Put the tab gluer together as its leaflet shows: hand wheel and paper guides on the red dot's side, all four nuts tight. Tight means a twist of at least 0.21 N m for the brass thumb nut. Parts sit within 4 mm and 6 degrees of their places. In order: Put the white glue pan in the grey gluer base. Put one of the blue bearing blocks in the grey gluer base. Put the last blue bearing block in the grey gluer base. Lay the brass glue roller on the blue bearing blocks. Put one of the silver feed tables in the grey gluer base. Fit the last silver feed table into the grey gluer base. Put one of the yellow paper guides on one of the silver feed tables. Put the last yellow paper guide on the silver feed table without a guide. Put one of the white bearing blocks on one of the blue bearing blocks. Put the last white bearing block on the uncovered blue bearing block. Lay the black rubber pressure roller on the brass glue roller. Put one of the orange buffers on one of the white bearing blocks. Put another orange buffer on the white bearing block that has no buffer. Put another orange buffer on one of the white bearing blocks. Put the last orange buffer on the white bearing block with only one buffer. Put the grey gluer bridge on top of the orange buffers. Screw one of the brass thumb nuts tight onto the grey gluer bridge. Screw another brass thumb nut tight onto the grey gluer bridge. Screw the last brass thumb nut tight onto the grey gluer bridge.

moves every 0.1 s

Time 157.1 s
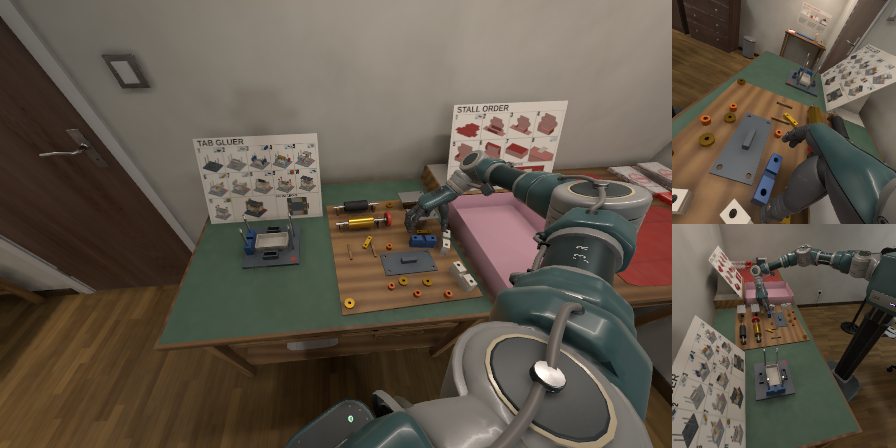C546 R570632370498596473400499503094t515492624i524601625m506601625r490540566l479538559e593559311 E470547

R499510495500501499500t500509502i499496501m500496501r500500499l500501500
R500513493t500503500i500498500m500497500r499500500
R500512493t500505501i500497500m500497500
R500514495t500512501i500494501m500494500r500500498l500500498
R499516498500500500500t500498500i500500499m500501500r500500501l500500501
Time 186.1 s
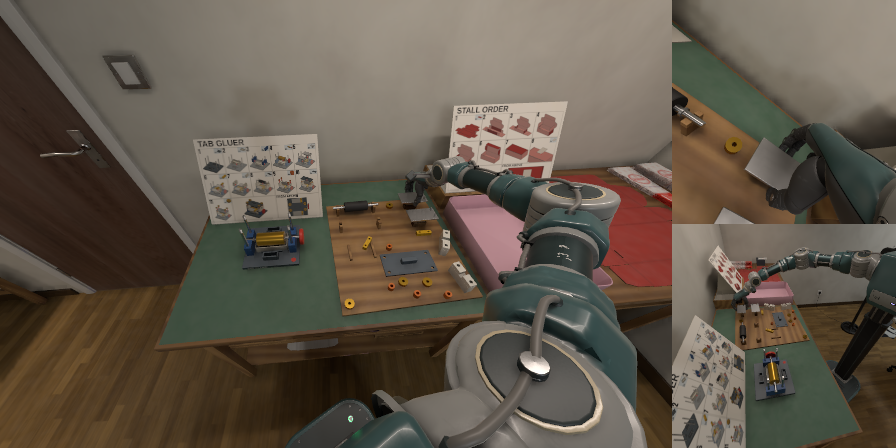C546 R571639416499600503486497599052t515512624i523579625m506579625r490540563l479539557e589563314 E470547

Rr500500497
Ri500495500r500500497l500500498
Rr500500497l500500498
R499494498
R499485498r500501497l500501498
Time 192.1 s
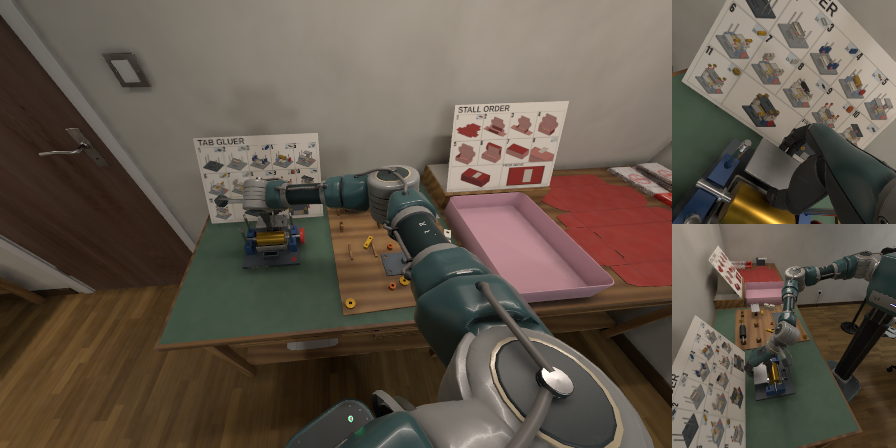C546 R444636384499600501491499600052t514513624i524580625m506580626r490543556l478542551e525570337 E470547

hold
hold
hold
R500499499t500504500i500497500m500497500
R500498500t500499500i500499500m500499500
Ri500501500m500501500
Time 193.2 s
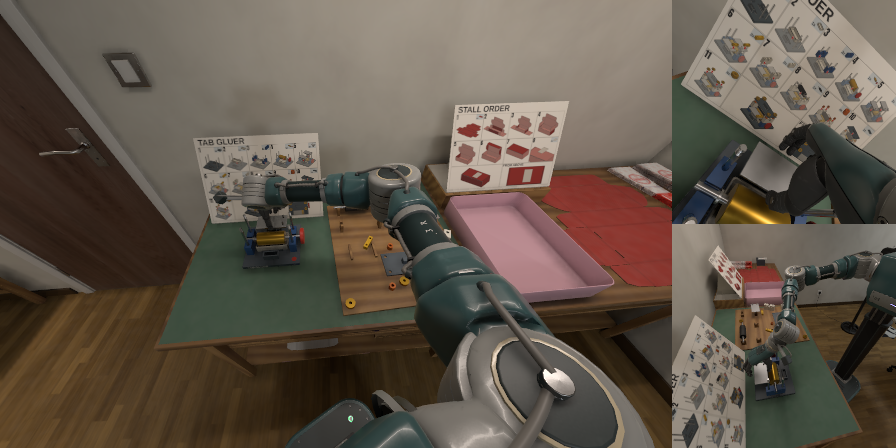C546 R444633384499600501491499600061t514509624i524584626m506585626r490543556l478541551e525569337 E470547

R509471499m500501499r500500504l501498505e511485503
R519465499r500499504l501498505e522481503
R529460500t501500500r500497504l501498504e532479502
R536460500500499500500r500498504l500500504
R540461500r500499505
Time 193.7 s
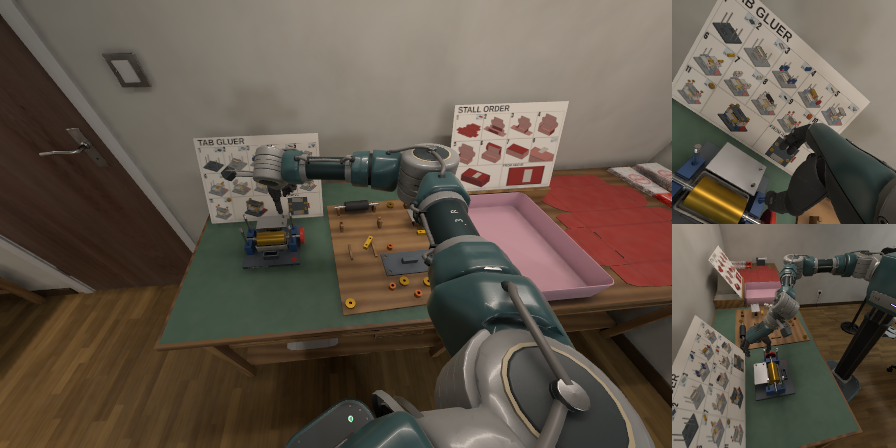C546 R457614385499600501491499600062t515508624i524585626m506585625r490540563l478539558e538560338 E470547

R542463501l500500503
R543465501
R545469502500499499500
R547471502
R549474502e541489484
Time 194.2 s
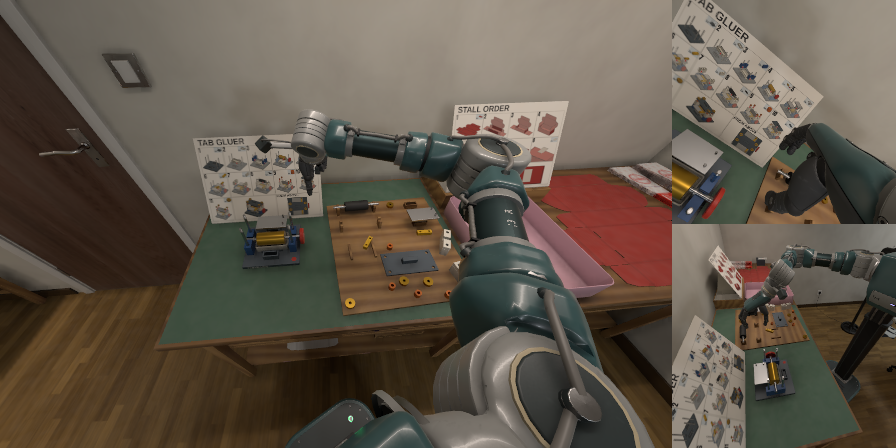C546 R481597386499600501490499599062t515508624i524585626m506585625r490540566l478539560e560553333 E470547

R550477503e542490481
R551481503
R553486503
R554489503500499499500
R555494503
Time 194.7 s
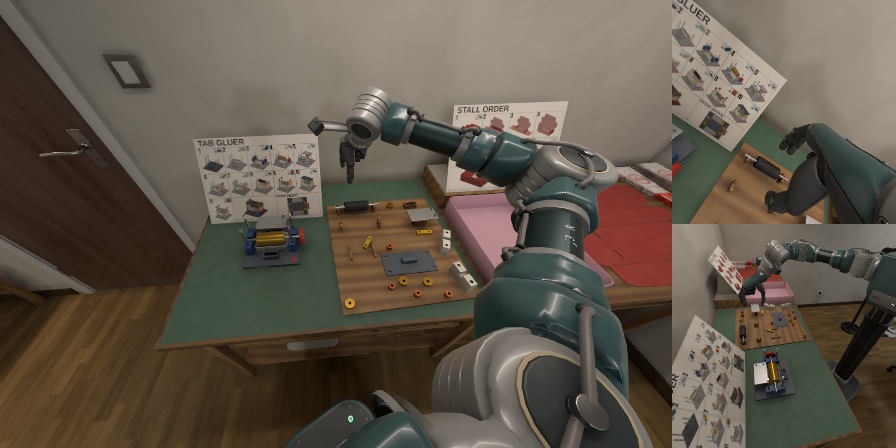C546 R509590388500600501489499599062t515508624i524585626m506585625r490540566l478539560e581551322 E470547

R555499503
R554505503
R554509503501499500500
R553513504
R552517503
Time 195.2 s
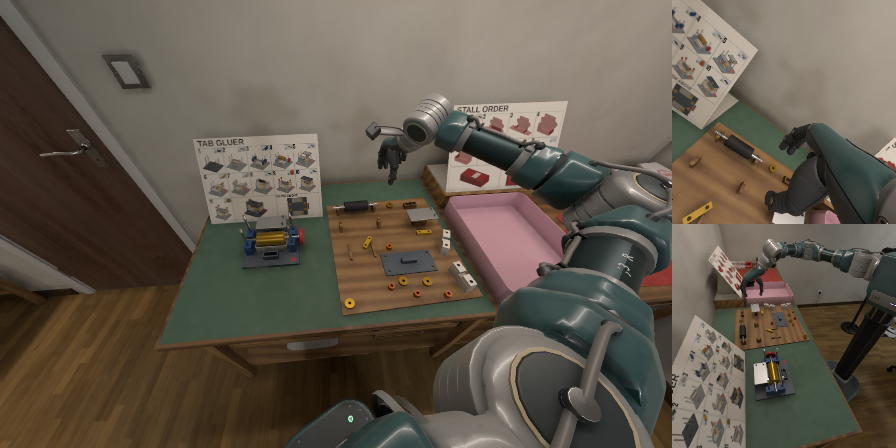C546 R538594390499600502488498599062t515508624i524585626m506585625r490540566l478539560e597553306 E470547

R550522503
R549525503
R547528503
R545531502500499499500
R542533502e507502488
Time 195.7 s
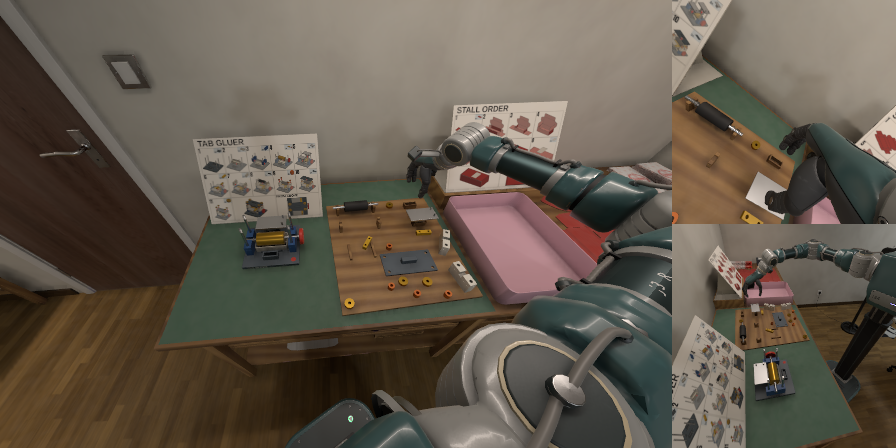C546 R563609392500600501487499599062t515508624i524585626m506585625r490540566l478539560e604553295 E470547

R538534502e505503492
R532532502501500500500e502502496
R525529501e501501500
R515525499
R507520498
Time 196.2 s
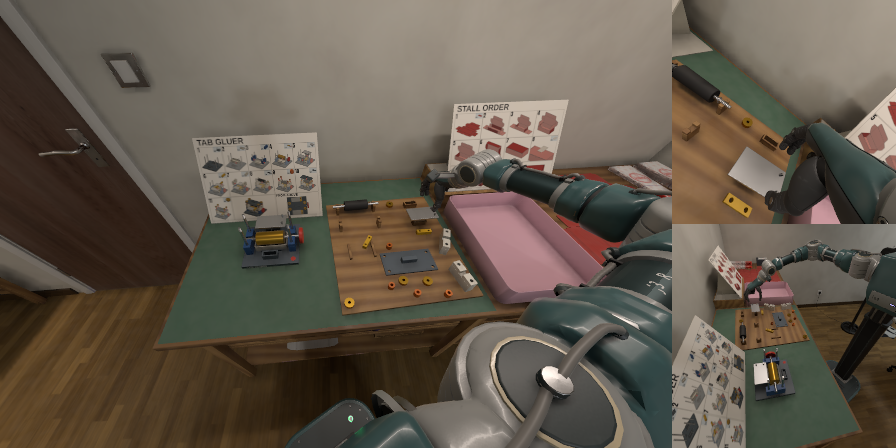C546 R576623393500600501486499599062t515508624i524585626m506585625r490540566l478539560e605553293 E470547

R502511499
hold
hold
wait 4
R498499498
hold
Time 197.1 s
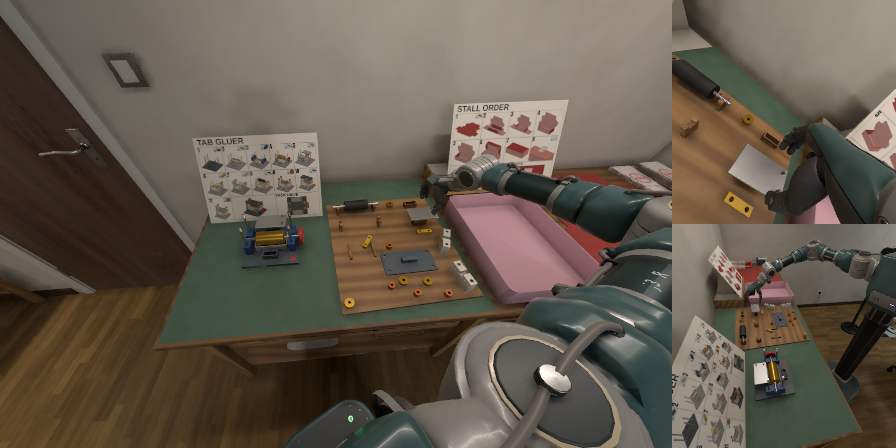C546 R577626393500600502487498599062t515508624i524585626m506585625r490540566l478539560e605553293 E470547

hold
hold
R497505498t500496500i500504500m500504500
R494511497
R492514497
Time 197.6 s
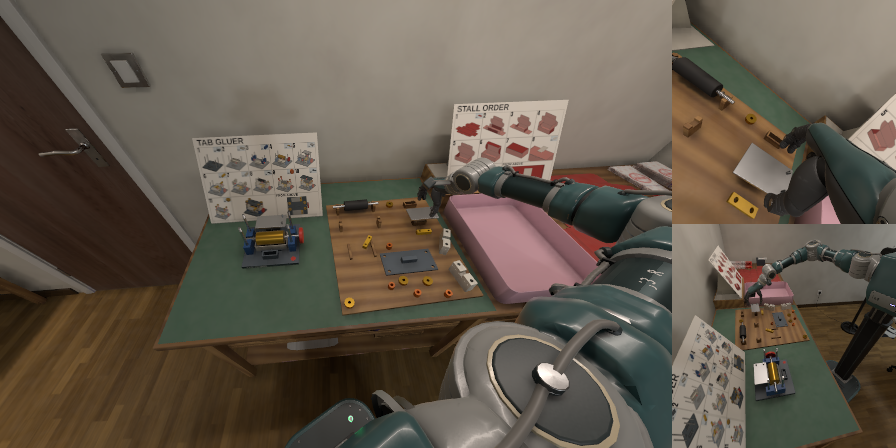C546 R575629393500600502486498599068t515505624i524588626m506589625r490540566l478539560e604554294 E470547

R492513498
R495515498
R498516498
R500513498
R500508498
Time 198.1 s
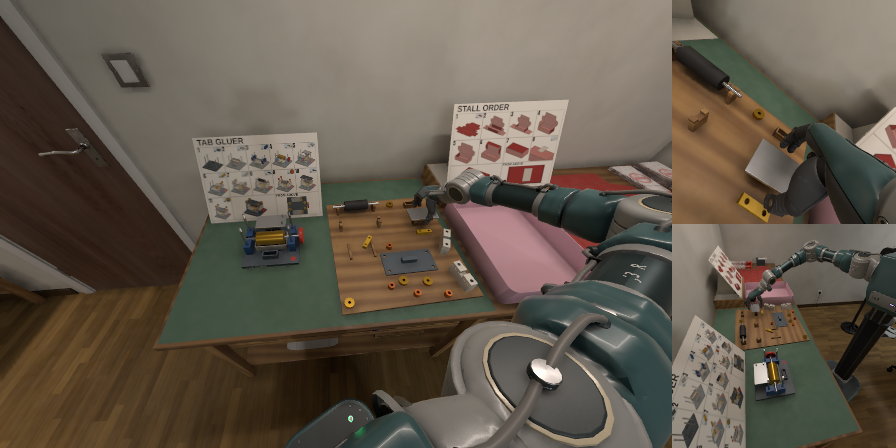C546 R574637393500600502486498599069t515505624i524589626m506589625r490540566l478539560e603555297 E470547

R499503498
hold
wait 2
Rt500507500i500495500m500494500
Rt500512500i500490500m500489500
Rt500502500i500498500m500496500
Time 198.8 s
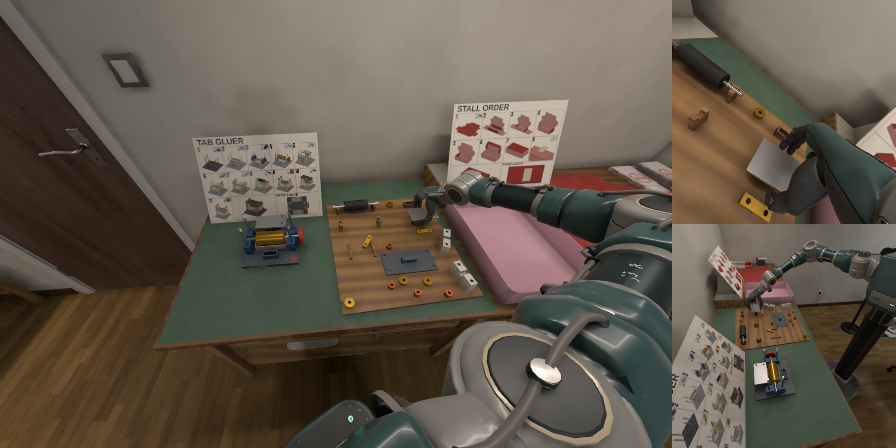C546 R574638393500600502487498599062t515508624i524586626m506586625r490540566l478539560e603555297 E470547

Rt500506500i500499500m500498500r500500499l501501499
Rt500509500i499497500m500497500r500500497l501500497
Rt501511499m500496499l501500497
Ri500495499m500495499r500500497l501500497
Rt501509499m500494499r500500497l501500497
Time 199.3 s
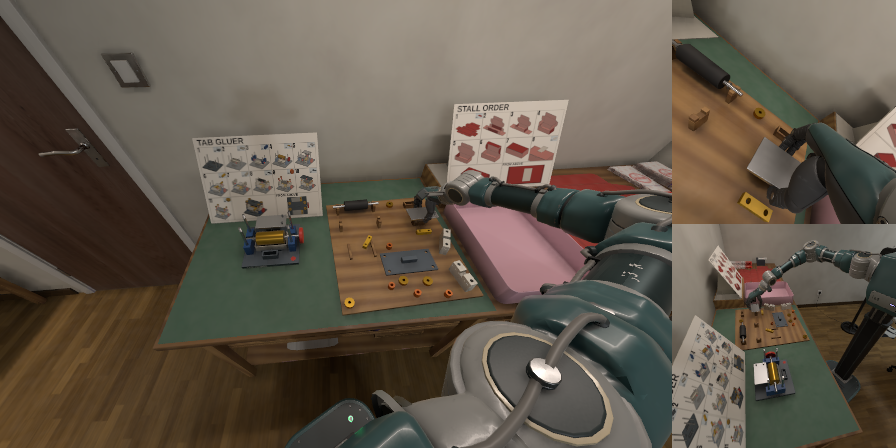C546 R574638393500600502486498599052t515514624i523582626m507582625r490540563l479539557e603555297 E470547

Rt500509499r500500497
Rm500495499r500500497l500500498
Rr500501497l500500498
hold
R499495499l500501498
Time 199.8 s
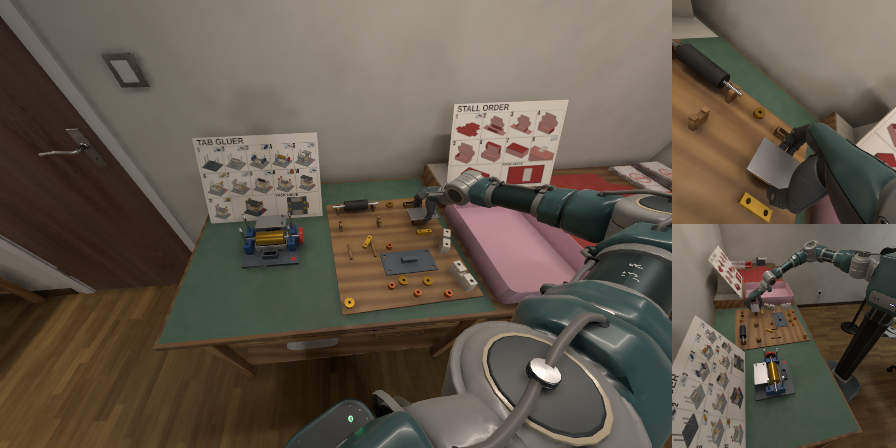C546 R574638393500600502487498599052t515514624i524581625m507581625r491540558l479539553e603555297 E470547

R500486498r499501498
R498476497
R495467494
R485467486r500502499l500501499
R473472475500501500500
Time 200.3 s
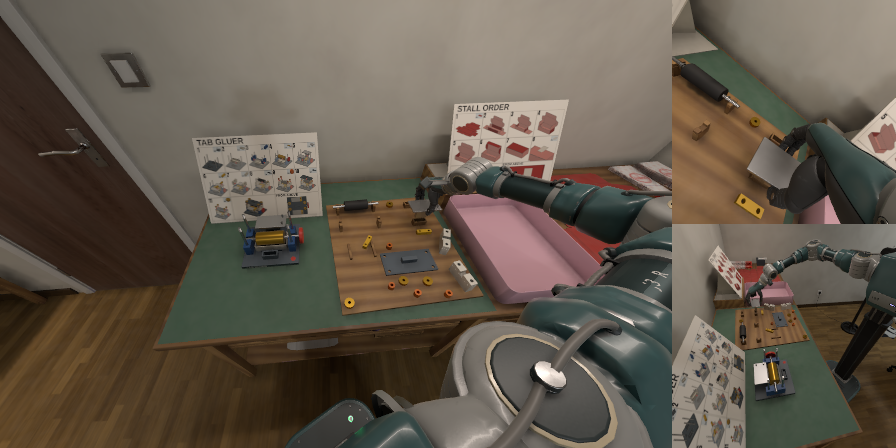C546 R571626390500600502487498599052t515514624i524581625m507581625r490542556l479540551e605553292 E470547

R463479468
R459483466
R457486467
R455488468
R454489469499501500500
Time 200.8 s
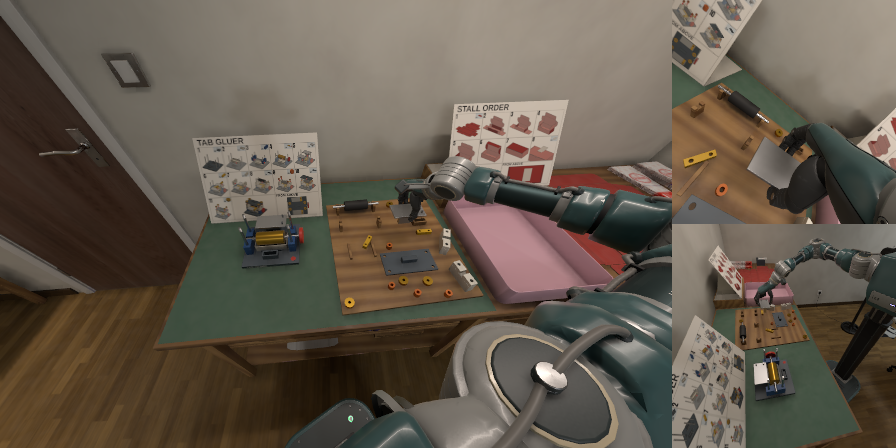C546 R552618376500600502488498599052t515514624i524581625m507581625r490543556l478541551e607551289 E470547

R452490471
R451491474
R450492476
R449492478
R448493479500501500500
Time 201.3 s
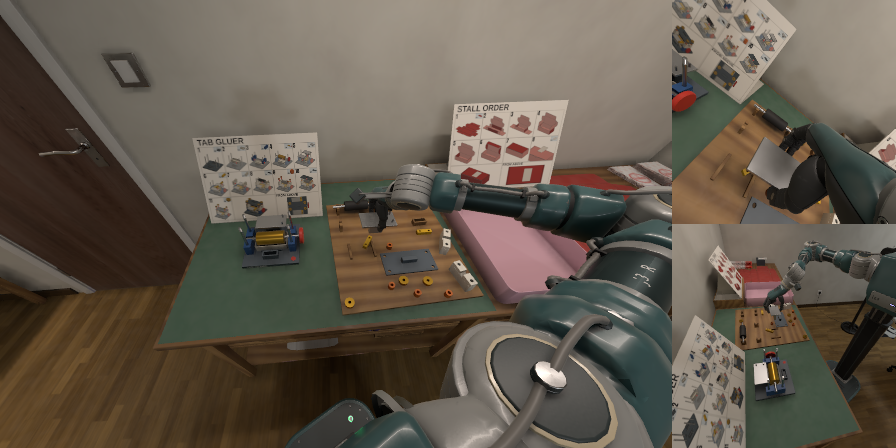C546 R527613362500600502489498599052t515514624i524581625m507581625r490543556l478541551e601554300 E470547

R447494482e471508539
R446495484e466507540
R445496487e458506541
R445497489e454506539
R445497491500501500500
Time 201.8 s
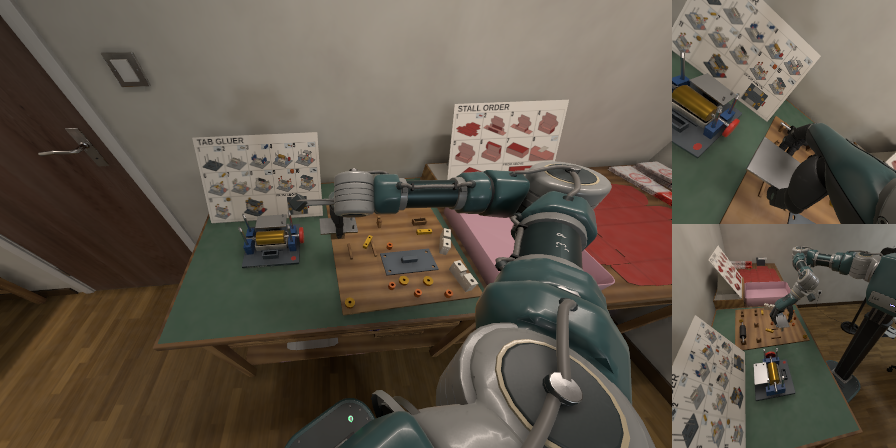C546 R496611354501600502490498599052t515514624i524581625m507581625r490543556l478541551e581558322 E470547

R445499493
R444500496
R444501499
R445503500500501501500e445504517
R445505502
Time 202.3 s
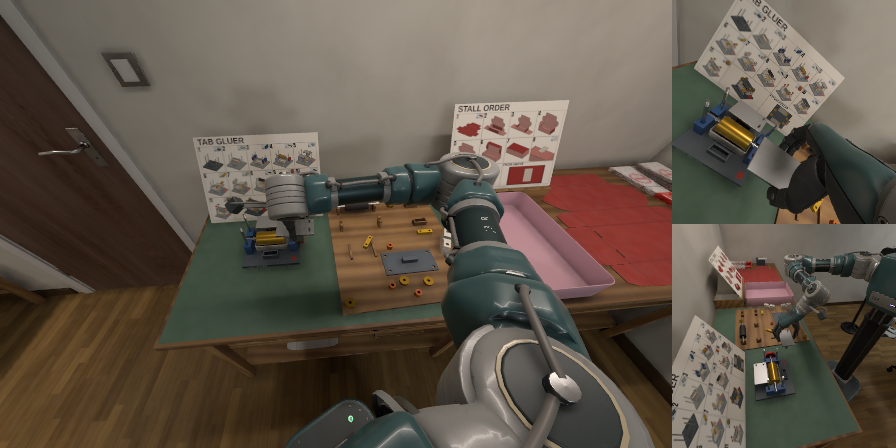C546 R470611353501600502491498600052t515514624i524581625m507581625r490543556l478541551e551562335 E470547

R447507504
R450512506500500500500
R463520505
R482529502e481514498
R496532499e496513498
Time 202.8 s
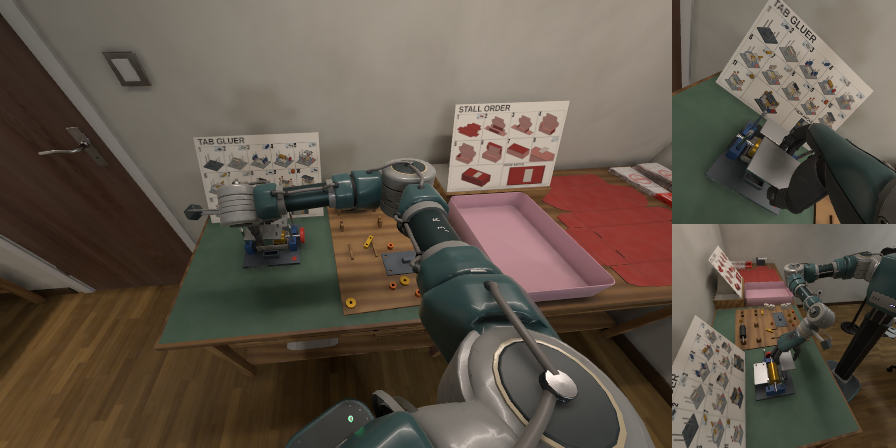C546 R446621356501600501492499600052t515514624i524581625m507581625r490543556l478541551e531567337 E470547

R502527498
R501518499
Rt501510499m499495499l500501500
R499501498
hold
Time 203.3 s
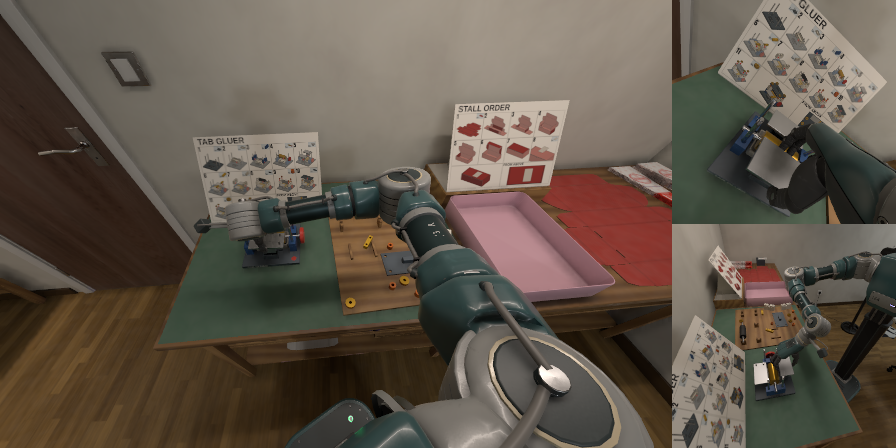C546 R446629356500600502492499600052t515514624i524581625m506581625r490543556l478542551e530571337 E470547

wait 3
R500499499
hold
R501499499
hold
R500499499
hold
hold
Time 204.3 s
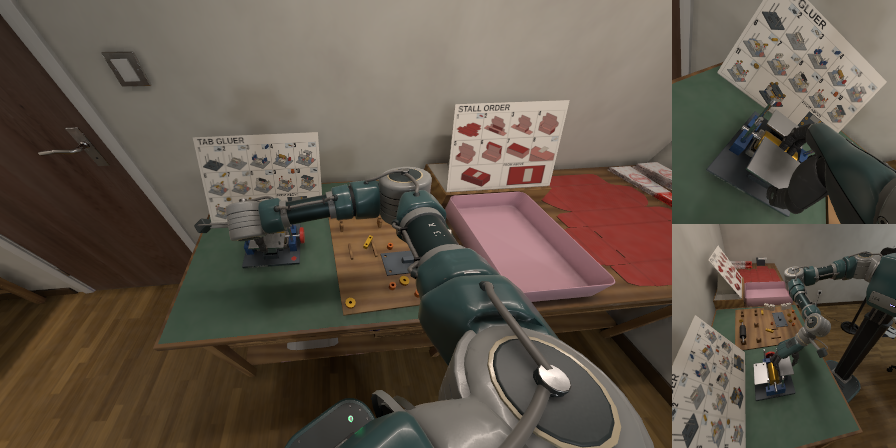C546 R446629357500600502492498600052t515514624i524581625m506581625r490543556l478542551e530571337 E470547

R499499498501500498500
R498499497501501496500
R497498497501501495500
R498499497501500495500
hold
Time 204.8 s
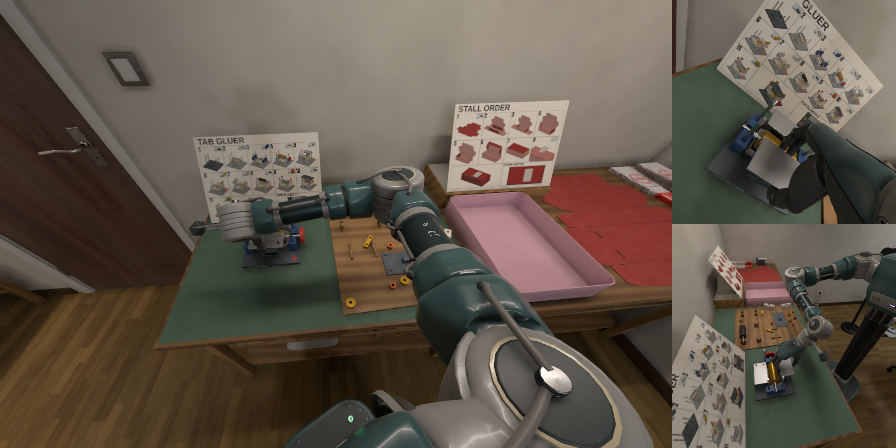C546 R446629356506600503492498600052t515514624i524581625m506581625r490543556l478542551e527570337 E470547

R500501498500500499500
R500502499
R500502499
R500502499
R500503498
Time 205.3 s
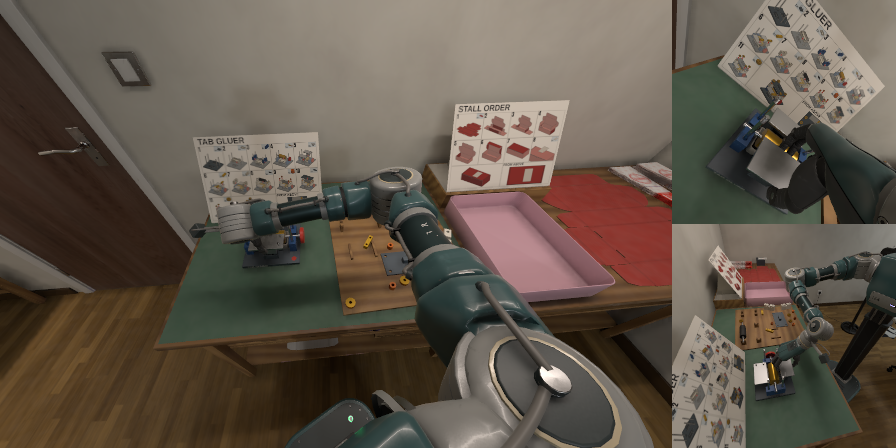C546 R446630356507600503492498600052t515514624i524581625m506581625r490543556l478542551e526571337 E470547

R500504498
R499504499
R499506499
R500508499
R500508498
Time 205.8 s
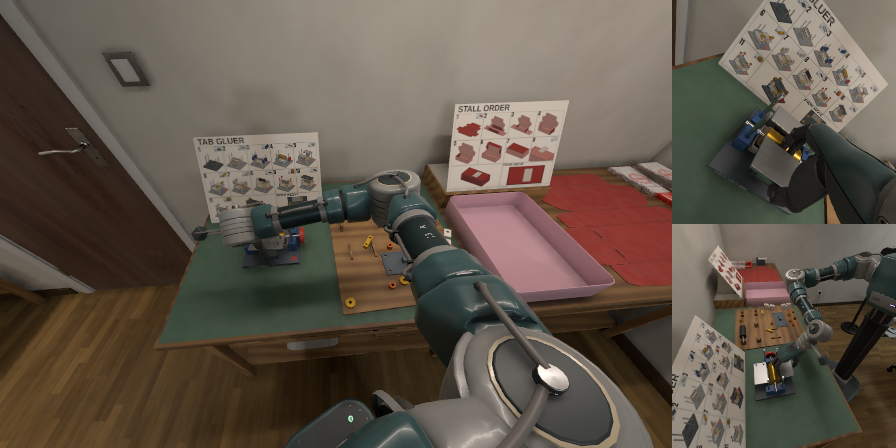C546 R446633356507600503492498600049t515517624i524581625m506581625r490543556l478542551e526572336 E470547

R500505498t499507499i499494500m501493499
Ri499494500
hold
Rt499504500i500498500m500497500
Rt500502500i500499500m500498500r500500501l501499501
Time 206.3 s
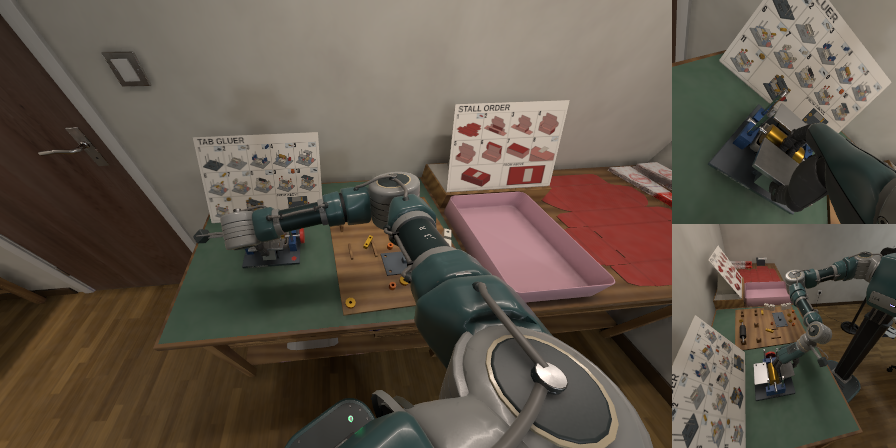C546 R446635356507600503492498600041t515521624i523577625m507577625r490543556l478542551e526573336 E470547

Rt500501500r500499502l501499502
Rt501500500i500499500m500498500r500499503l501499503
Rm499499500r500499504l501499503
Rt500500501i501500500r500499504l500499503
Rt500499501r500499503l500499503
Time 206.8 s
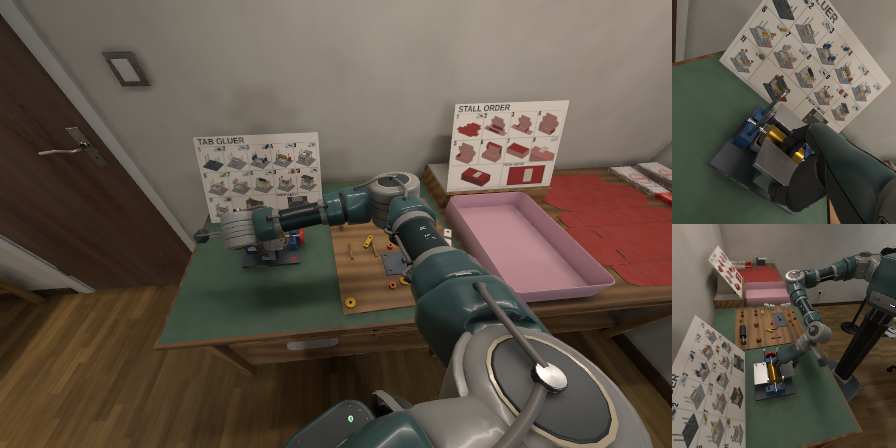C546 R446635356507600503492498600043t515519624i524578625m506578625r490542560l479540554e526573336 E470547

R499495499r500499502
R499491499i499500500r500499502l501500502
R500488498
R500489498
R500489499r500500501l500500501e501491502
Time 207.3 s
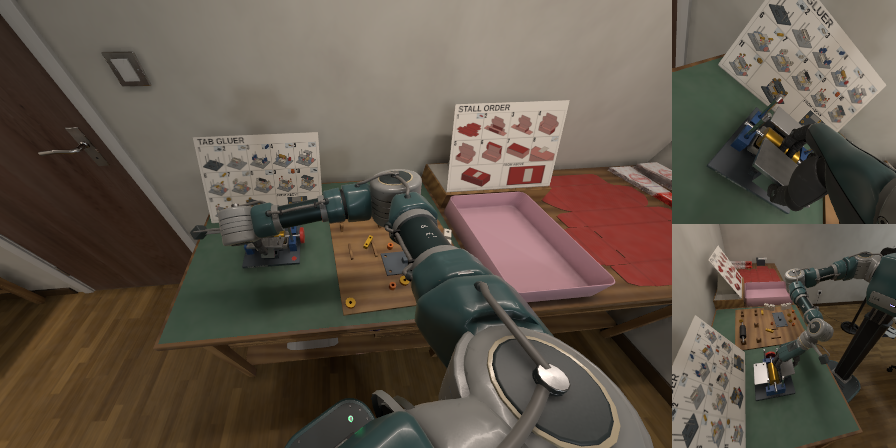C546 R446631356507600503492498600046t515517625i523578625m506578625r490540563l479540557e526572336 E470547

R500489499
hold
hold
hold
hold
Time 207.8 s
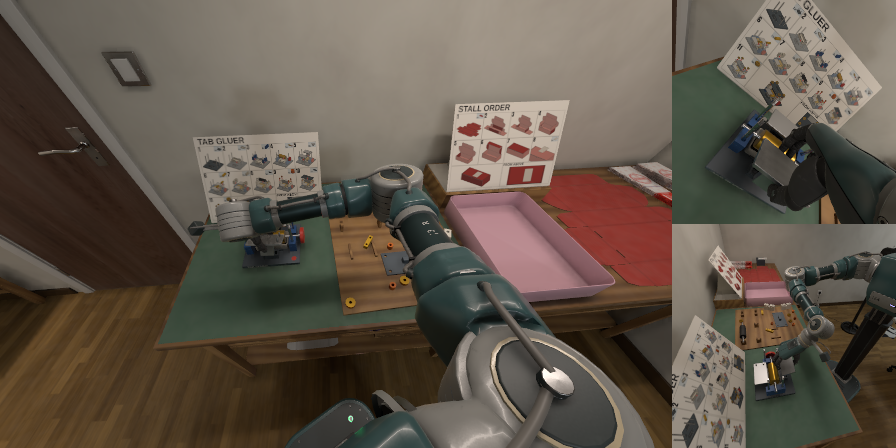C546 R446628356507600503492498600046t515517625i523578625m506578625r490540564l479540558e526569337 E470547

hold
R499499499502500500500
R499500498505499500500
R499500498506499500500
R499501498506499500500
R500501499506499500500i500499500
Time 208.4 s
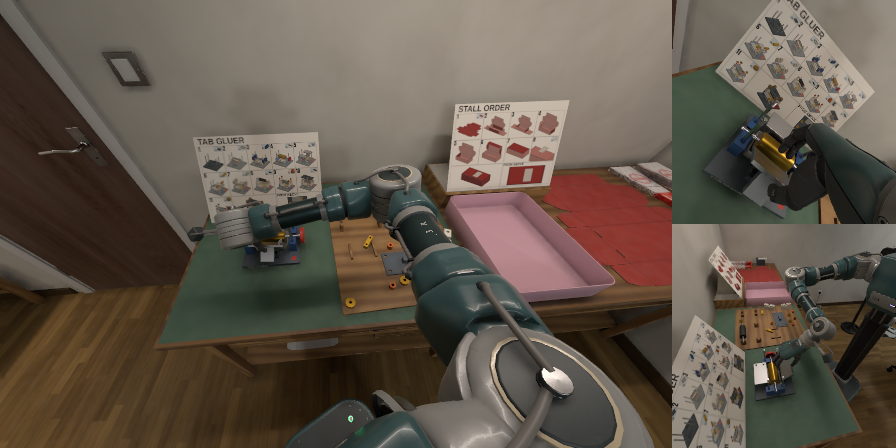C546 R446629356507599510491490599045t515518625i523578625m506577625r490540564l479540558e526570337 E470547

R500502498506499500500t500499499r500500502l500500501
R500502498506499500500
R499502498506499500500
R499502499506500500500t500499500
R499501499506500500500
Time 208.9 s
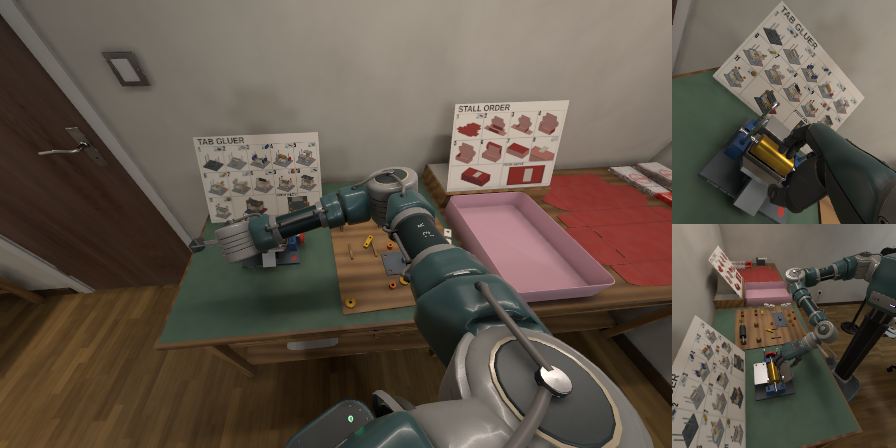C546 R445630357507598521490480597045t515517624i523577625m506577625r490540566l479539559e525571337 E470547

R500501498506499500500
R500502498506499500500
R500502499506499500500
R499501499506499500500
R499501498506499500500
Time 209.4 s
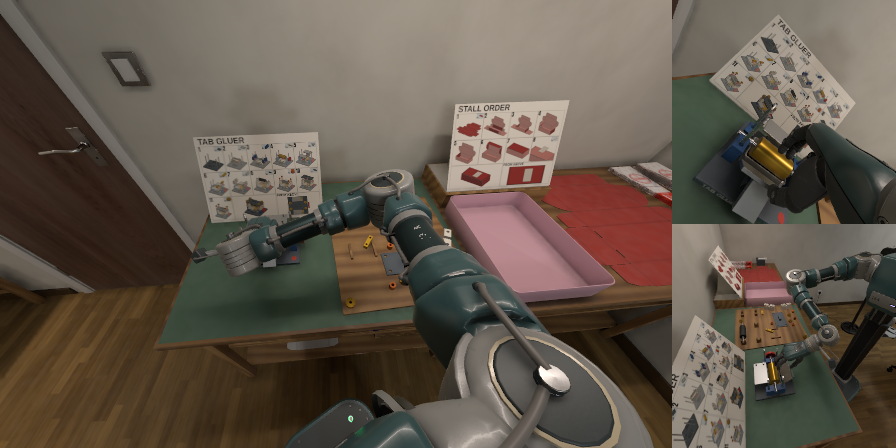C546 R445631357506595532488469594046t515516624i523577625m506577625r490540566l479539559e524572336 E470547

R499501498506499500500
R500502499504500500500
hold
R500503500
R500504500
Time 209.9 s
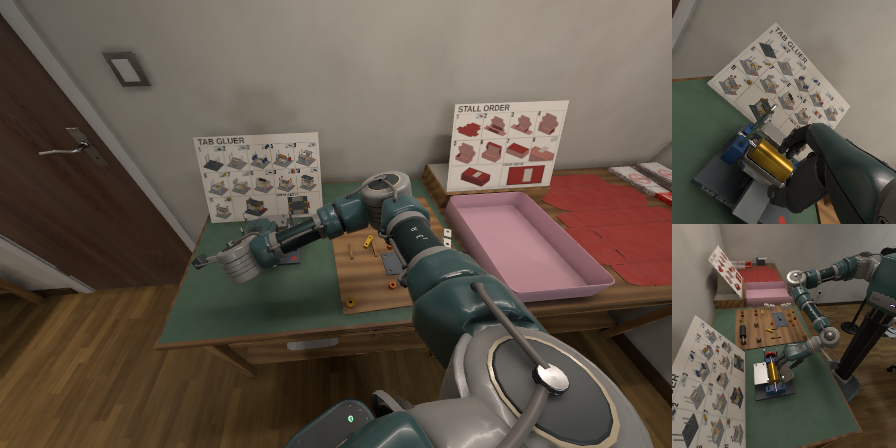C546 R445631357506593537487464592046t515516624i523577625m506577625r490540566l479539559e523573336 E470547

R500505499
R500506500
R500508500t501500501
R501510500
R501512501e499502499
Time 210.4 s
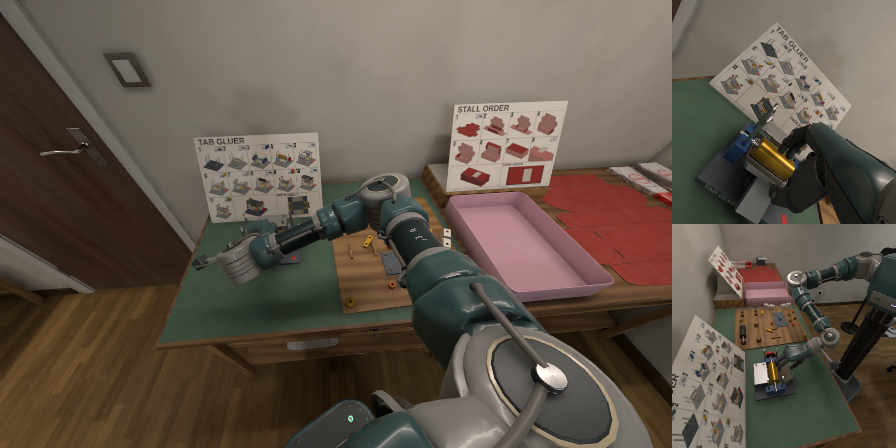C546 R445633357506593536487465593046t514516624i523577625m506577625r490540566l479539559e522575337 E470547

R501511501
R499505498
R500504497
hold
hold
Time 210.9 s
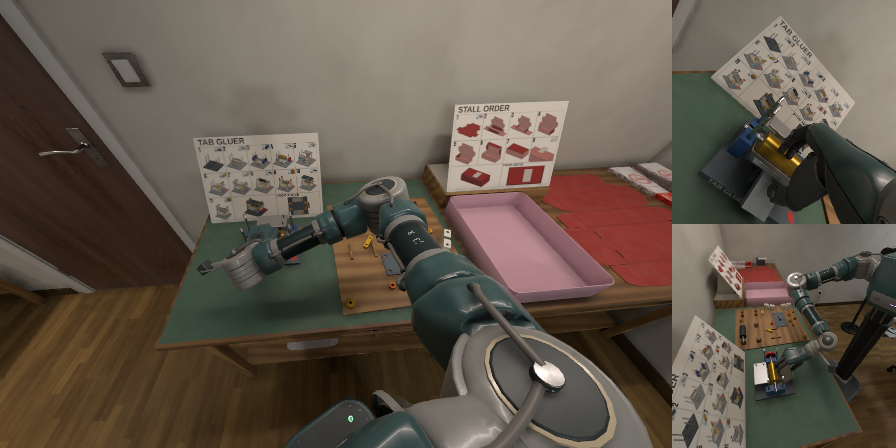C546 R445637357506593537487464593045t515517625i523577625m506577625r490540566l479539559e522576335 E470547

hold
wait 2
R500495499
R500491499
R499489499
R499489498
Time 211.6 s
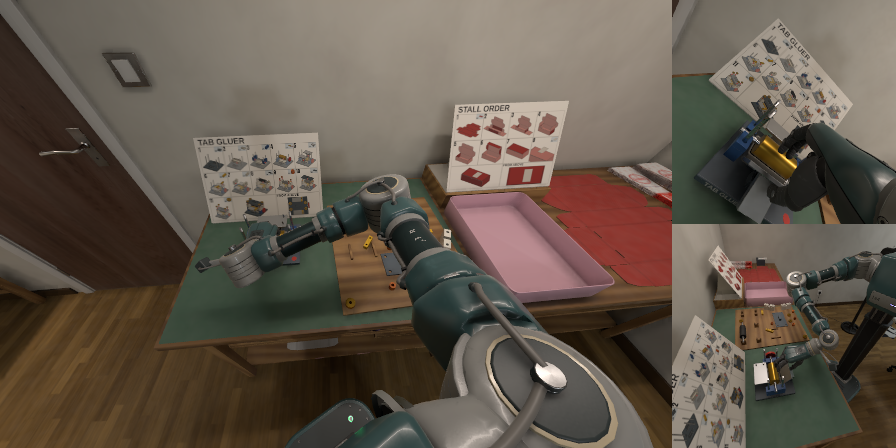C546 R445634357506593537487464593046t515516625i523577625m506577625r490540566l479539559e522575335 E470547

R499488498
R500488499t500500499
R500489499
R500490499
R500489499e500492502
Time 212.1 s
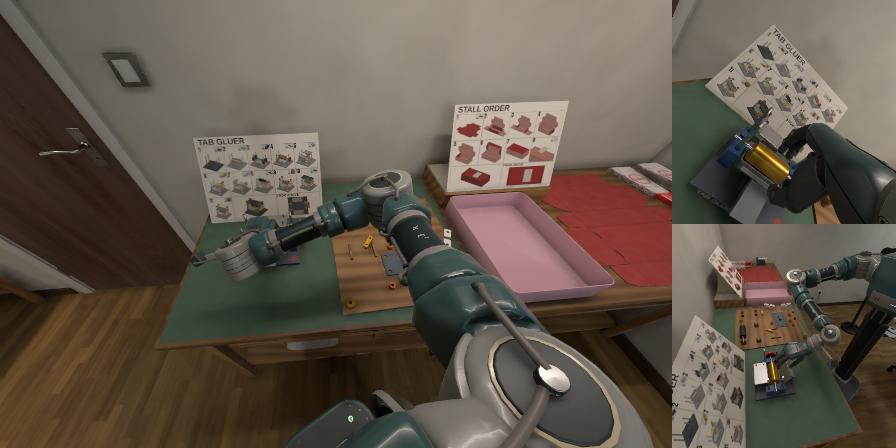C546 R445628357506593537487464593046t515516624i523577625m506577625r490540566l479539559e523572336 E470547

R500488499
R500489498
R500489499
R500489499
R499489499
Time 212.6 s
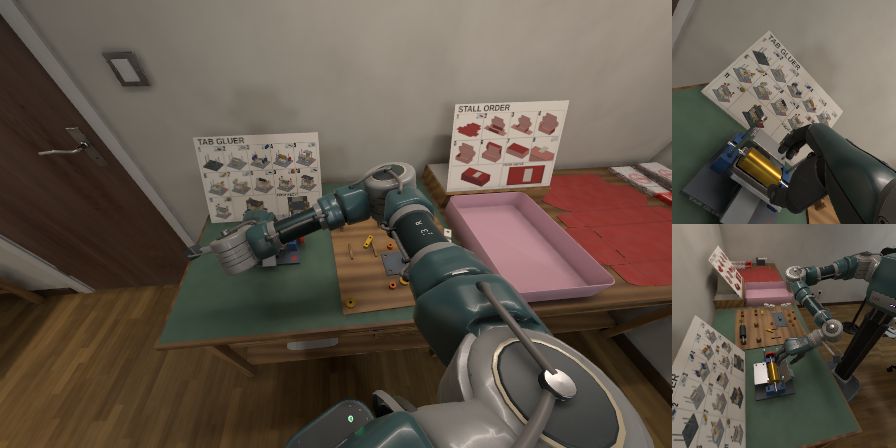C546 R446622357506593537487464593046t515516624i523577625m506577625r490540566l479539559e524569337 E470547

R499489498
R500490498
R500494499
hold
R499499499
hold
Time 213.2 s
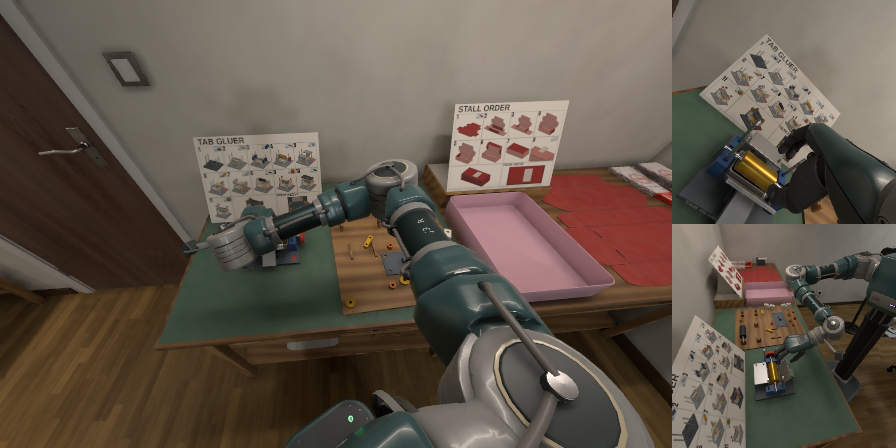C546 R445619357506593537487464593046t515516624i523577625m506577625r490540566l479539559e524567337 E470547

hold
hold
R500488498t500505500i500494500m500495500
R500480497500497500500t500510500i500490500e505488502
R501484495496487499500i500495500m500495500e520485503
R502495493492475498500t500503500i500495500m500495500e536487502
